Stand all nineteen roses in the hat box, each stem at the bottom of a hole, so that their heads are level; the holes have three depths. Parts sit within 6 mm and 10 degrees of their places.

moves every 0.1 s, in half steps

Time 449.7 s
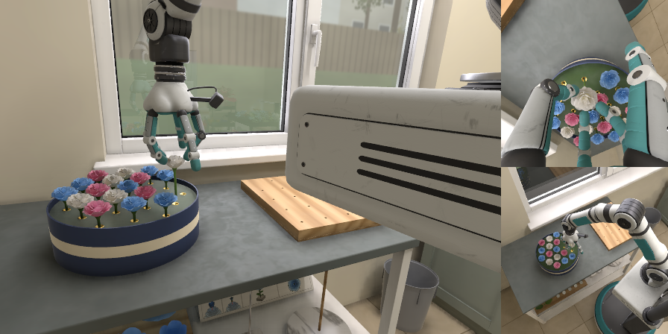C516 R461540398500600500406500466038t500473646i593469643m517522646r484521647l404469642e520408351

R503498499500498500500r503496498l502501501
Rt500506498i499501500
R503498499500500500500i499501501l502501501
R503500499502500501500i499501501l503501501
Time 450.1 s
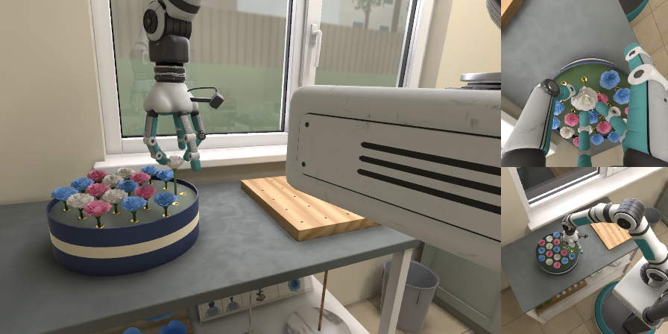C516 R461540398500600500406500465038t500473646i592470643m517522646r484521646l406469643e520408352

R500504500502500504500i498500501m496495498
R501508498502500504500l503501501
R503510499i498500501l502501501
R503510499
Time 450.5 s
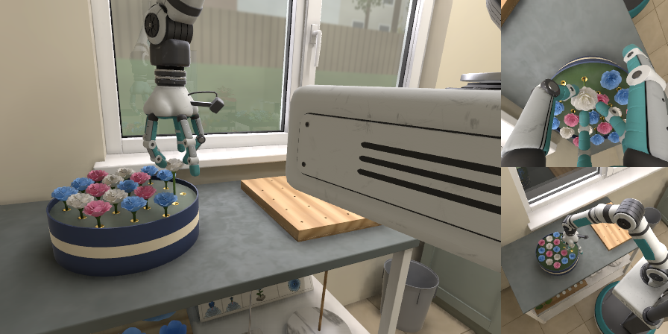C516 R460541398499600501406499465038t500473646i590470645m516522646r484521646l409470644e519408352

R503510499
R504510498
R504508498
R503508499
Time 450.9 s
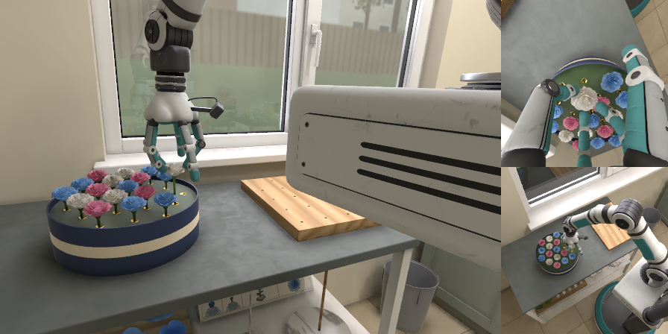C516 R460544398499600501406499465038t500473646i590471645m516522646r484521646l410471645e518409352

R503508499
R503510499
R503510499
R503510499
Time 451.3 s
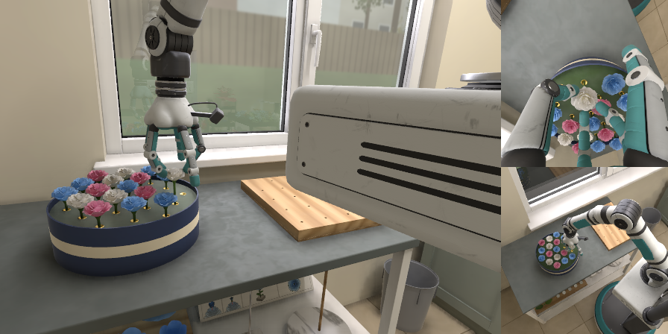C516 R460547398499600501406499465038t500473646i590471645m516522646r484521646l410471645e517410353

R504508498
R503508499
R503510499
R503510499
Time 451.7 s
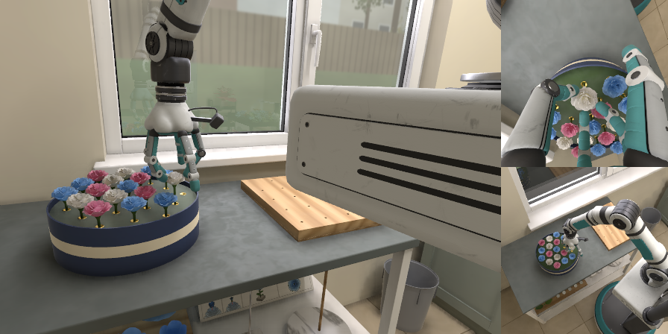C516 R460549398499600501406499465038t500473646i590471645m516522646r484521646l410471645e516412354

R503508499
R503508499
R503510499
R503510499
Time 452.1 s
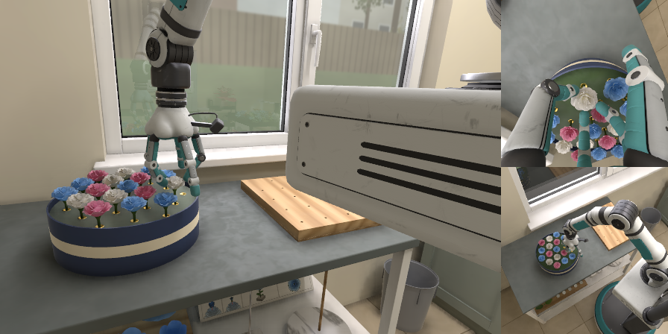C516 R460551398499600501406499465038t500473646i590471645m516522646r484521646l410471645e515413355

R503510499
R503510499
R503510499
R503508499
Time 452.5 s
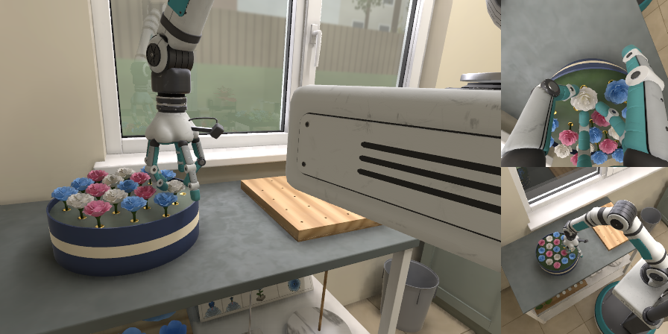C516 R460554398499600501406499465038t500473646i590471645m516522646r484521646l410471645e514414355

R503506499
R503504499
R503502499
R503502499m498496498r503498499
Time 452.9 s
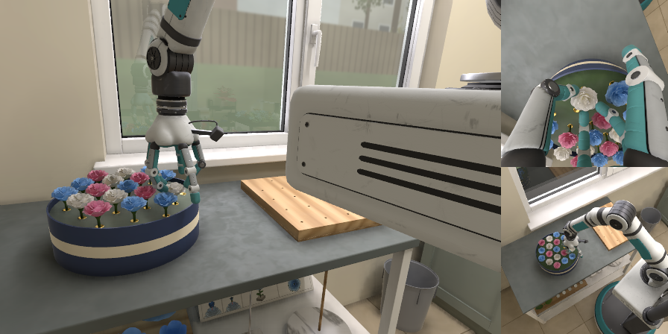C516 R460555398499600501406499465038t500473646i590471645m516522646r484521646l410471645e514415356

R503504499t500507497m497496498r504497499
R503498499
Rl501500500
Rm497495498
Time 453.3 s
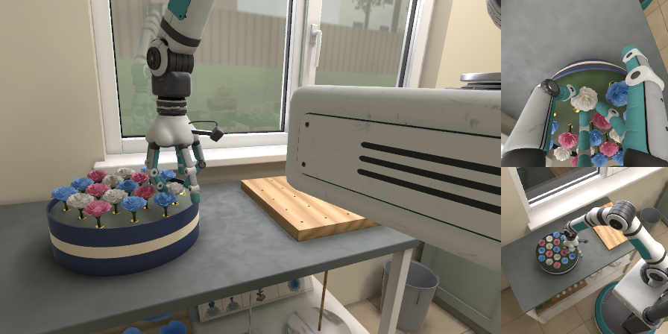C516 R460555398499600501406499465038t500473646i590471645m516522646r484521647l411471645e514415356

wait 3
Rt500505497m498496498r503497498
Rt500502499m499498499r501499499
Rt500499500m500501500r500501500
hold
Rt500499500m501501500r500501500
Rt500499500m501501500r499501500
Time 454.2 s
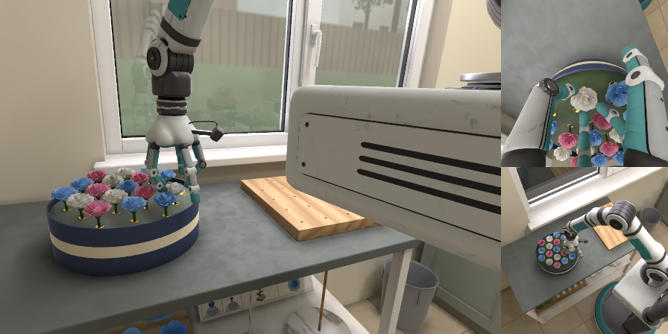C516 R460555398499600501406499465041t500471646i590471645m517523646r483523647l411471645e514415356

Rt500498500i503499499m502502500r498503500l497499499
Rt500497500r498503500
Rt500498500i506498497r498503500l494498497
Ri511497493l488496493
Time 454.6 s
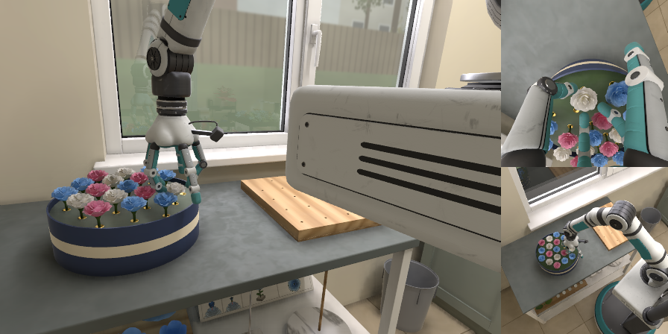C516 R460555398499600501406499465047t500469646i594469643m518525646r481526647l407470643e514415356

Ri515496490l487496492
Ri514496489l487496491
Rt500499500i510497492m500501500l490497492
Ri506498494l492497493
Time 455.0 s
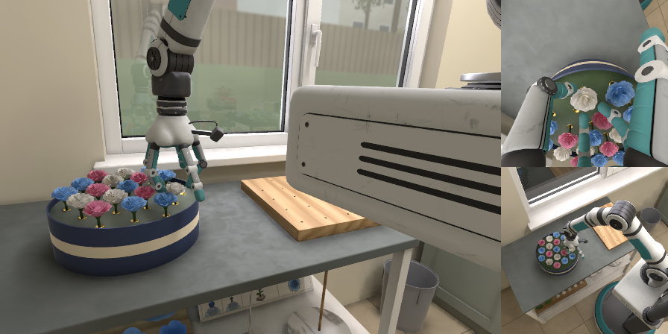C516 R460555398499600501406499465048t500468646i609465632m519526646r481526647l392465633e514415356

Ri504498496
Rl497499497
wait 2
R504498500i501500500
hold
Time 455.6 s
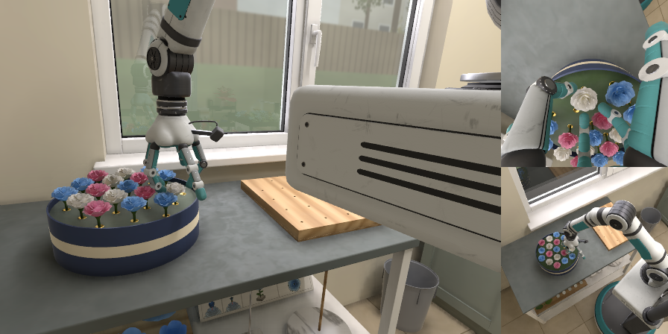C516 R461555398499600501406499465048t500468646i613463629m519526646r481526647l388464629e514415356

hold
Rl500500501
hold
R503496499l500500501
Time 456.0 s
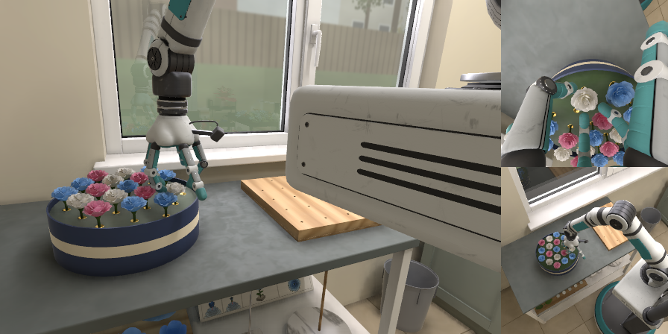C516 R461555398499600501406499465048t500468646i613463629m519526646r481526647l387463629e514415356

R503488499
R502478501
R503468502l499500499
R503458502
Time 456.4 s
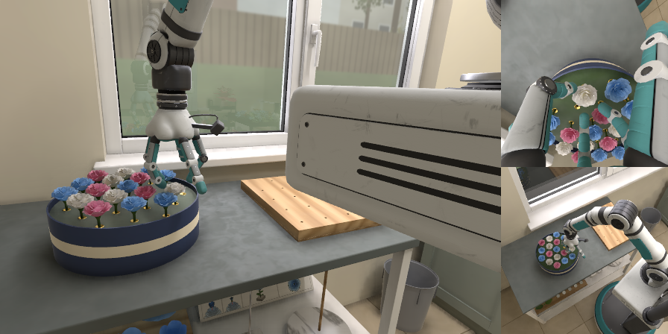C516 R461551398499600501406499465048t500468646i613463629m519526646r481526647l389464631e516413355

R505448503
R512448507t500497500m502502500r499502499
R528452523t500496500m503503500r498503499
R545464538r498503500
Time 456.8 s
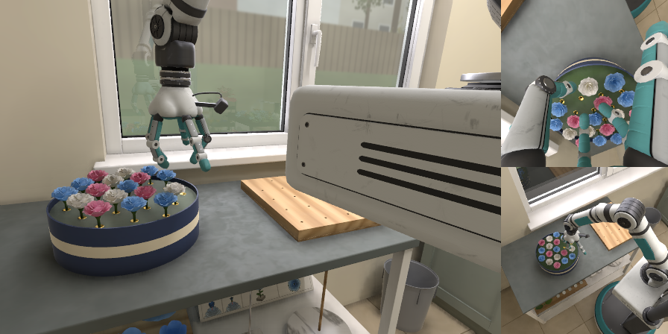C516 R463540401498600502406499465052t500465646i613463629m520528646r480527646l389464631e521407352

R558484551499500497500
R565500558499498497500
R569504560
R570504561
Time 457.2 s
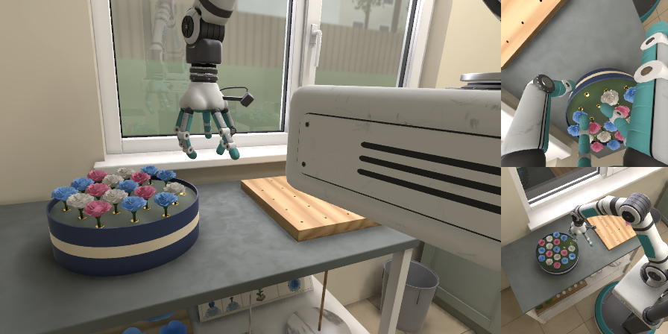C516 R477539413499600501407500464056t500464646i613463629m521529646r479529647l389464631e527406357

R569502560
R566502560501498498500
R566502560
R567504559
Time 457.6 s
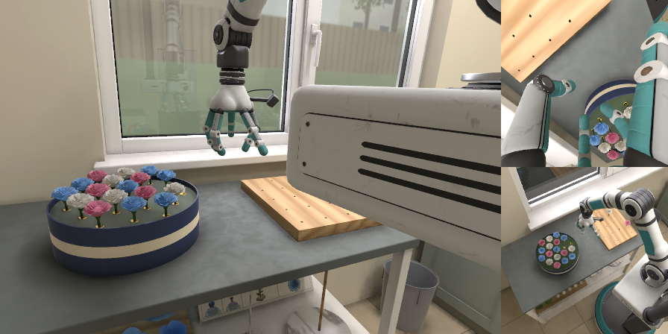C516 R491540426500600501407500463056t500464646i613463629m521529646r479529647l389464631e533408364

R569504560501500498500
R569504560
R570504561501498498500
R570504561
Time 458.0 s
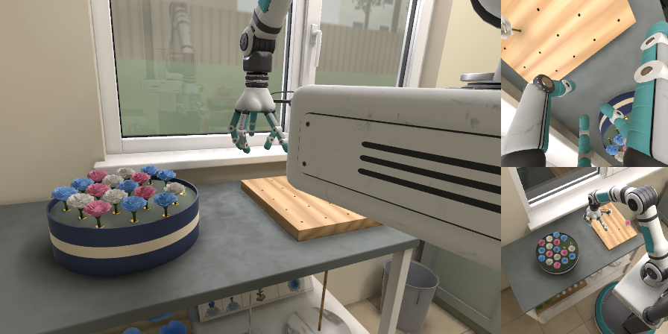C516 R506541440501600501407501462056t500464646i613463629m521529646r479529647l389464631e539411371

R569504560
R568502557501500498500
R570504558501498498500
R569504560501498498500
